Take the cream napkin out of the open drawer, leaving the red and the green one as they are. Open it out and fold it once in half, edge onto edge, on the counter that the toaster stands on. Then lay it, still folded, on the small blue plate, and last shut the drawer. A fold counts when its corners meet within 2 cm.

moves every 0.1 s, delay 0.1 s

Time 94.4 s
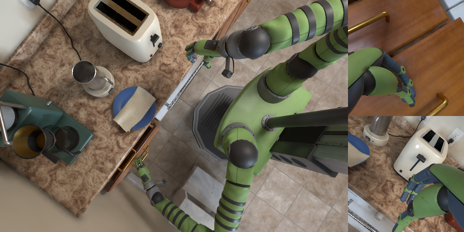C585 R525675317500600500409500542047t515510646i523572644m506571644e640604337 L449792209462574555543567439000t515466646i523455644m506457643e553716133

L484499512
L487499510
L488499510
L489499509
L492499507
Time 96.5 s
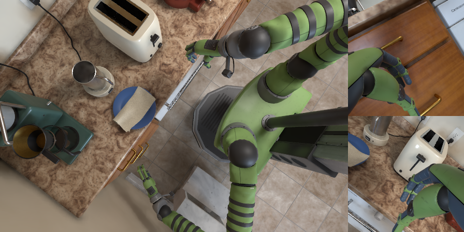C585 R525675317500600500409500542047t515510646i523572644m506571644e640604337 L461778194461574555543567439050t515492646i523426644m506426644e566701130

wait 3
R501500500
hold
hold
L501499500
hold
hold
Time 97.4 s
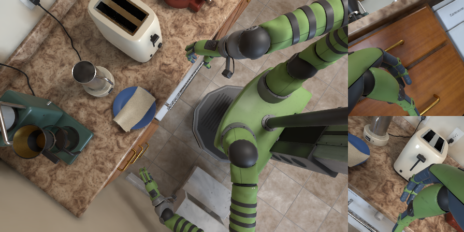C585 R525675317500600500409500542047t515510646i523572644m506571644e640604337 L464777192461574555543567439050t515492646i523426644m506426644e569699130

hold
hold
hold
hold
hold
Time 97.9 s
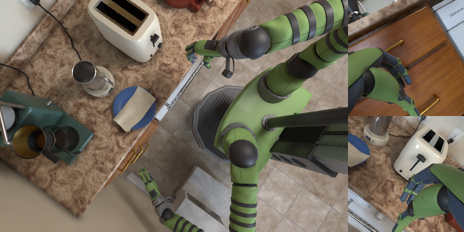C585 R525675317500600500409500542047t515510646i523572644m506571644e640604337 L464777192461574555543567439050t515492646i523426644m506426644e569698130

hold
hold
hold
hold
hold
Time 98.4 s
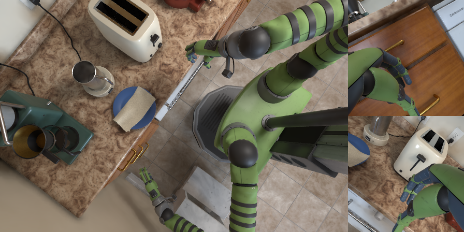C585 R525675317500600500409500542047t515510646i523572644m506571644e640604337 L464777192461574555543567439050t515492646i523426644m506426644e569698130

done
